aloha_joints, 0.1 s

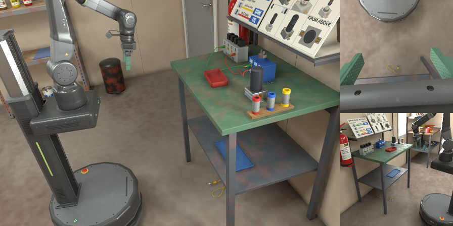R joints -28 19 107 4 65 17, 354 100 1017, -20 -3 -98, -15 99 0, 108. Torso joints 490. Base. Camera 478 -1280 1570, 4 84 -54, 99 -12 -11
[-0.489, 0.331, 1.876, 0.074, 1.133, 0.302, 0.98, 0.490, 0.000, 0.000, 0.000]

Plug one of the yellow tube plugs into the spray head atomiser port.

[-0.489, 0.322, 1.870, 0.073, 1.146, 0.304, 0.98, 0.473, 0.000, 0.000, 0.000]
